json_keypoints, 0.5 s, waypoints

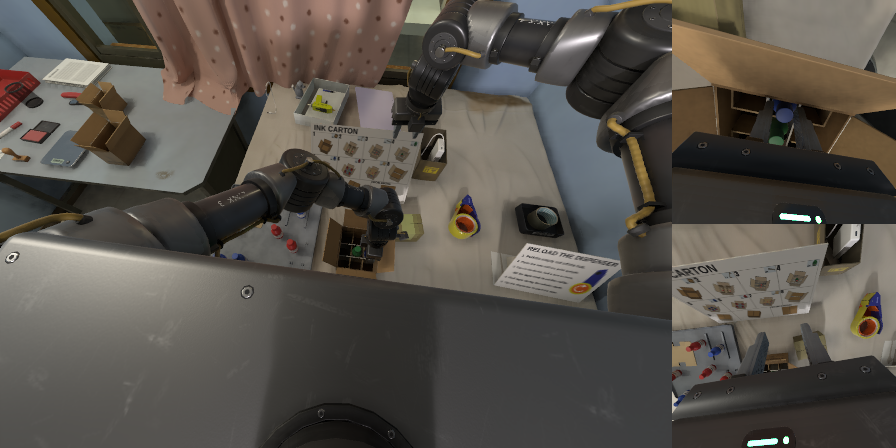R 644 -122 390, 26 0 -97, 11 -99 3, 46. L 374 -83 93, 0 0 -100, -100 1 0, 29. Base. Camera 110 8 874, 41 6 -91, 14 -99 0
{"right": {"points": [613.4, -121.7, 505.7, 640.7, -89.0, 388.7, 647.9, -154.7, 390.7]}, "left": {"points": [374.4, -83.0, 212.9, 350.0, -83.0, 92.9, 398.7, -83.4, 92.9]}, "base": [0.0, 0.0, 0.000]}

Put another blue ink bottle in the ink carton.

{"right": {"points": [613.7, -122.0, 505.9, 641.1, -89.4, 389.0, 648.2, -155.0, 391.0]}, "left": {"points": [384.4, -62.0, 286.7, 360.5, -61.7, 166.6, 409.1, -62.4, 166.8]}, "base": [-0.1, 0.0, 0.000]}
